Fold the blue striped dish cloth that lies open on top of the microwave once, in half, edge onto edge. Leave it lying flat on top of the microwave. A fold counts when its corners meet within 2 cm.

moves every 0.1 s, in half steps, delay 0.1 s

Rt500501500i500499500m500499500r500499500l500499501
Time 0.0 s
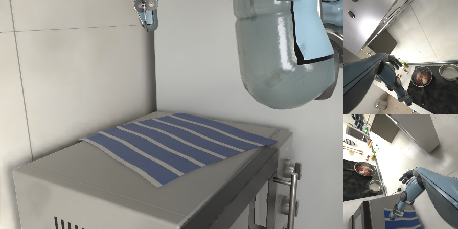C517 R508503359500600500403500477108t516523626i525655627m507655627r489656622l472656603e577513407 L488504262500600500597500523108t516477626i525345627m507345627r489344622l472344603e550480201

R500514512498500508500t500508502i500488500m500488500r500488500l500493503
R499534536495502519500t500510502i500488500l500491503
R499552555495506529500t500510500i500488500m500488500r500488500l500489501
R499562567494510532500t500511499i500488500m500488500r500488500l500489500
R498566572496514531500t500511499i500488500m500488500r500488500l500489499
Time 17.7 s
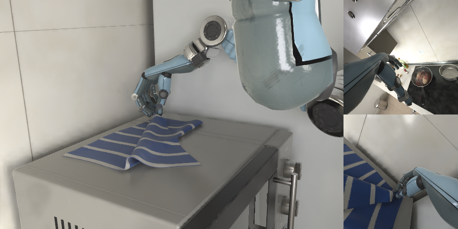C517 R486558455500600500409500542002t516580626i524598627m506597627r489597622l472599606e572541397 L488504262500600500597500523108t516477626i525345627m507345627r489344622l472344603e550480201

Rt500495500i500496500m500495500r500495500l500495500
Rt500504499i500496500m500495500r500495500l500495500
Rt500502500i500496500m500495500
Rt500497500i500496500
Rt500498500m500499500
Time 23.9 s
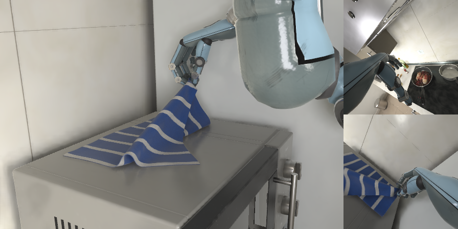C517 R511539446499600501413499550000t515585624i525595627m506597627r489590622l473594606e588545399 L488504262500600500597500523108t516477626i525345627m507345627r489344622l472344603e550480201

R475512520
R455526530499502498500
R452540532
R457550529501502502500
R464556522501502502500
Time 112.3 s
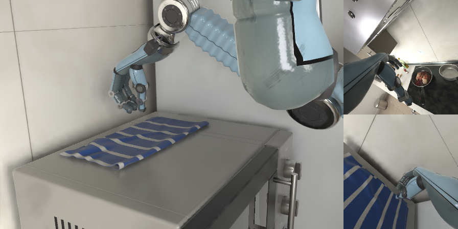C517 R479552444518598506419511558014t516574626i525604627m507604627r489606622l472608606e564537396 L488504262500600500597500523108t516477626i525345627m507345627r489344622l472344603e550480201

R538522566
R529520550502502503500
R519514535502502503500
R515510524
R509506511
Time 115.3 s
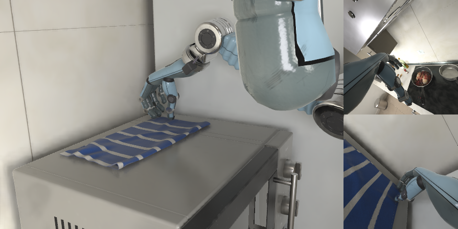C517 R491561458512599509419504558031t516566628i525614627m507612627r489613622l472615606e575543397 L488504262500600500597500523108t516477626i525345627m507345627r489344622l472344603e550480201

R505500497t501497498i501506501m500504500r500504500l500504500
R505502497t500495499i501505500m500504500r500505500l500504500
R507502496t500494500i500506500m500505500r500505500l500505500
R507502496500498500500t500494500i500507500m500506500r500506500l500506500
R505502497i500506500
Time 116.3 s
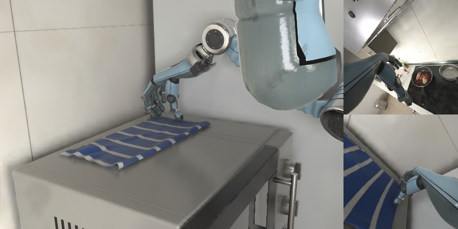C517 R494561456511599510418503557056t516555628i525630627m507625627r489626622l472629606e579545397 L488504262500600500597500523108t516477626i525345627m507345627r489344622l472344603e549480201

R505502497
R505500497t500494500i499505501m500505500r500505500l500504500
R505500497
R505502497500498500500t500494500i500505501m500505500r500505500l500505500
R505502497i500503500
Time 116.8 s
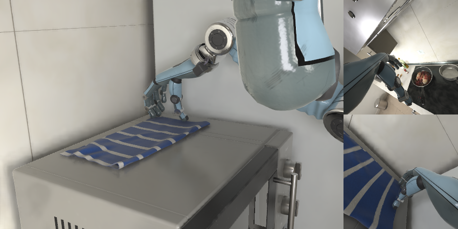C517 R495561455511599510418503557072t516546628i524637627m507632627r489633622l472636606e580546397 L488504262500600500597500523108t516477626i525345627m507345627r489344622l472344603e549480201

R505502497t500495500i500504500m500505500r500505500l500504500
R505502497l500503500
R505502497t500495499i501504500m500505500r500505500l501503500
R505502497l500503500
R505502497t500495499i501505500m500505500r500505500l500505500
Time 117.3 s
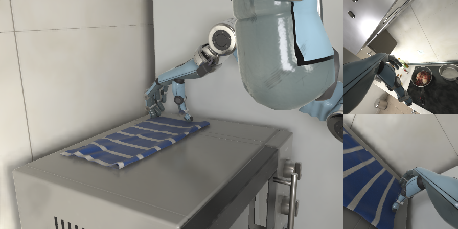C517 R497561454510599510417503556085t516539627i524642627m507639627r489640623l473642606e582547397 L488504262500600500597500523108t516477626i525345627m507345627r489344622l472344603e549480201

R505500497
R505500497t500495500i501505500m500505500r500505500l501502501
R505502497500500500500t500496501r500503500l501501501
R505502497i500505500m499505500r500504500l500505500
R505500497t500497501l500502501
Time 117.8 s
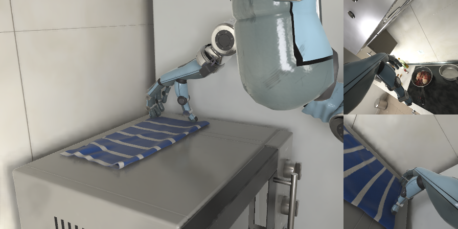C517 R498561454510599511417503556097t516534627i525649627m507645627r489646623l473647607e583548397 L488504262500600500597500523108t516477626i525345627m507345627r489344622l472344603e550480201

R505500497t500496499m500502500
R503500498i500499500l500501500
hold
Ri500497500
hold
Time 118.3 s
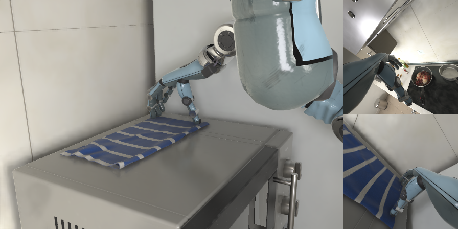C517 R499561453510599511417503556103t516530627i525651627m507648627r489648623l472652606e584549396 L488504262500600500597500523108t516477626i525345627m507345627r489344622l472344603e550480201

Rt500500499i500497500l500500499
R500494500
R502490499t500501501i500496501m500498500r500498500l500497500
R500486500498504501500t500501502
R501484502499508503500t500505503i500497501m500499500r500494500l499496498
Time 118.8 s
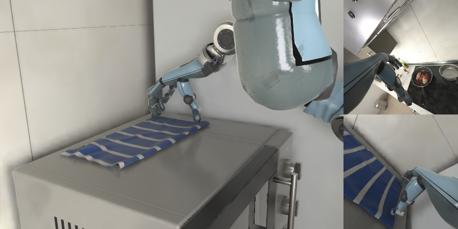C517 R499560453510599510417503556101t516530627i525647627m507647627r489647623l473649608e583548397 L488504262500600500597500523108t516477626i525345627m507345627r489344622l472344603e550480201

R502488503499510503500t500513502i499491502m500495501r500494500l499496498
R501492502498512501500t500502501i500496500m500495500
R499496503498512501500t500502498i500497499
R499498503499510503500i500498498m500496499r500497500l500497500
R501500502501510502500i500497500m500496500
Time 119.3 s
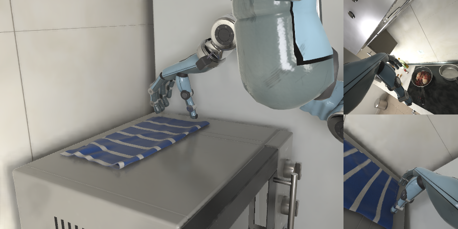C517 R499557454509599508423502564090t516535630i525641628m507642627r489641623l472644606e582547397 L488504262500600500597500523108t516477626i525345627m507345627r489344622l472344603e549480201

R501500502500512500500t500508499i500495500m500495500r500495500l500495500
R502502503498512501500t500499499i500498500m500499500
R500504504499510503500t500505501i500493500m500496500r500495500l500495500
R499504503499510503500t500505500i500496500m500495500
R501504502498510501500t500510500i500495500m500495500r500495500l500495500
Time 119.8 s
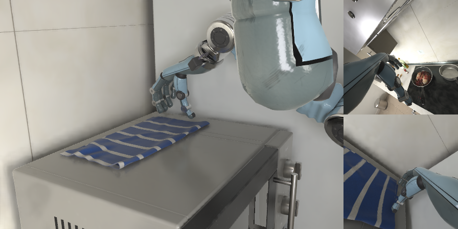C517 R499558455508599506431501572078t516540628i524633627m507636627r489634623l472636606e580548395 L488504262500600500597500523108t516477626i525345627m507345627r489344622l472344603e549480201

R501506502498510501500t500504500i500497500m500495500
R501506502500510500500t500501500i500499500m500499500
R501508502501506502500t500503500i500496500m500497500
R503510501t500501500i501500500m500499500
R502508499t500504500i500498500m500498500
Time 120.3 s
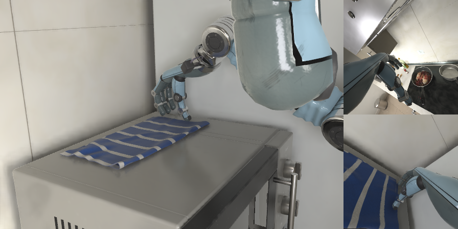C517 R499560456508600505437501577067t516547628i524629627m507631627r489630623l472632606e579549394 L488504262500600500597500523108t516477626i525345627m507345627r489344622l472344603e549480201

R502506499501500502500t500501500i500501500
Rt500501500
Rt500497500i500503500m500502500r500501500l500502500
R502504499i500503500
R503502498500498500500t500494500i500505500m500504500r500503500l500503500
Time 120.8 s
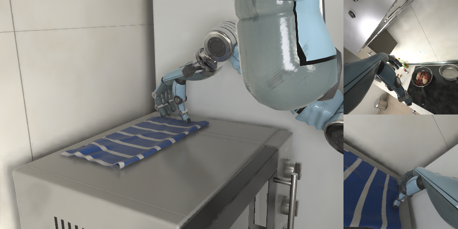C517 R499561456507600506437500578065t516549628i525630627m506630627r489631623l472634606e579551394 L488504262500600500597500523108t516477626i525345627m507345627r489344622l472344603e549480201

R505502497500496500500l500502500
R505504497500496500500t500494499i500505500m500503500r500504500l500503500
R505502497500496500500i500503500r500502500
R503502498499496498500t500494499i500504500m500503500r500503500l500503500
R503502498
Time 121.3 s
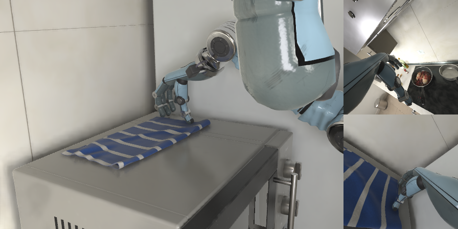C517 R500561455506600506434500575075t516543628i525635627m507634627r489635623l472638606e581551394 L488504262500600500597500523108t516477626i525345627m507345627r489344622l472344603e549480201

R503502498500498500500
Ri501502500
R502502499500498500500i501501500
Rt500501500i500499500m500499500r500495500l500494500
Rt500504501i500497501m500498500
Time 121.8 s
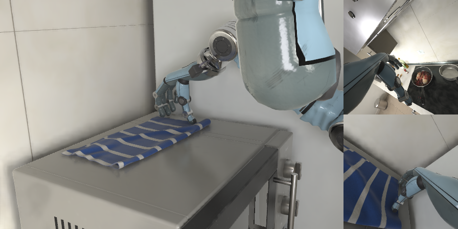C517 R500561455506600506433500574080t516540627i525637627m507636627r489637623l472639606e582551394 L488504262500600500597500523108t516477626i525345627m507345627r489344622l472344603e550480201

Rt500506501i500495501m500497500
Rt500506501i500495501r500498500
Rr500498500l500499500
Rm500499500r500497500l500498500
Rt500501500i500498500m500499500
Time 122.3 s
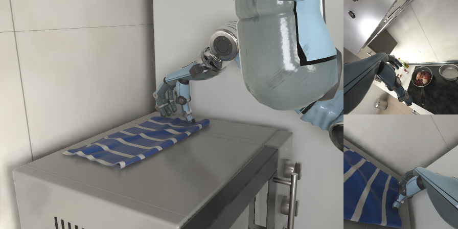C517 R500561455506600506433500574071t516546628i525633628m507633627r489629623l472632606e582551394 L488504262500600500597500523108t516477626i525345627m507345627r489344622l472344603e549480201

R501502502t500500499i500499500r500498500l500498500
R501498502
R502488499m500499500r500498500
R502474496i500499500m500498500r500498500l500498500
R505456485t500496500i500503500m500503500r500508500l500507500
R511440465498498501500t500495500i500504500m500505500r500510500l501506500e506482513
R515442456498496501500m500504500
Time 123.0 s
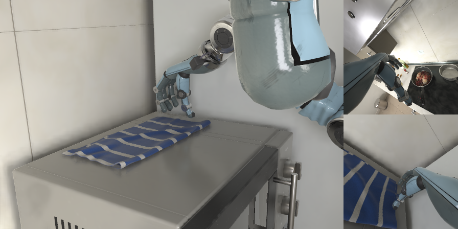C517 R501556454506600506433500574070t516546628i525632628m507632627r489629623l472632606e581549395 L488504262500600500597500523108t516477626i525345627m507345627r489344622l472344603e550480201

R511470472498496501500l500504500
hold
hold
hold
hold
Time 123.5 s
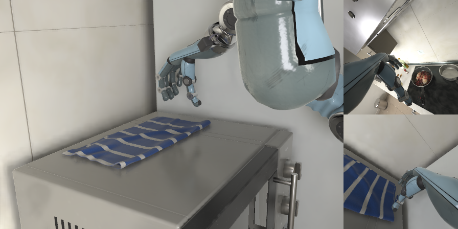C517 R503549448505600505431500573077t516542628i525636628m507636627r489637623l472640606e582548397 L488504262500600500597500523108t516477626i525345627m507345627r489344622l472344603e549480201

R501496494t500498500i500502500m500502500r500502500l500501500
R505490478500496500500t500490500i500514500m500514500r500513500l500512500
R507484458498494501500t500482499i500515500m500517500r500519500l500515497
R511478430497490502500t500485499i500514499m500515500l500511496
R514474409497486502500t500488498i500507499l500503498
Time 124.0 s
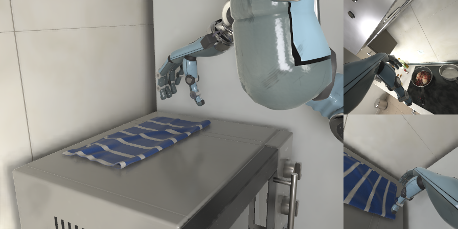C517 R504546441504600504429500570104t516530628i525650628m507650628r489653623l472654604e584549396 L488504262500600500597500523108t516477626i525345627m507345627r489344622l472344603e549480201

R516476401497484502500l500501499
R514482397497484502500
R512484398496484500500t500500499i500501500e507502500
R513486400494486501500e525482517
R515490413494488501500e535472526
